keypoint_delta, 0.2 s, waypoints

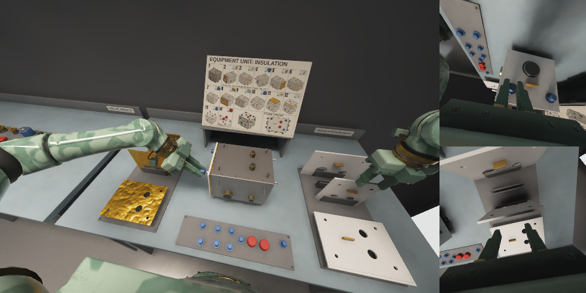R 455 391 227, 1 100 0, 98 -1 -18, 50. L -70 425 299, 68 72 -12, 18 0 98, 15. Base. Camera 573, 0 71 70, 100 0 0

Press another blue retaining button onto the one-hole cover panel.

R501501501499499501499499499 L504501499500497486505497515 B500500500
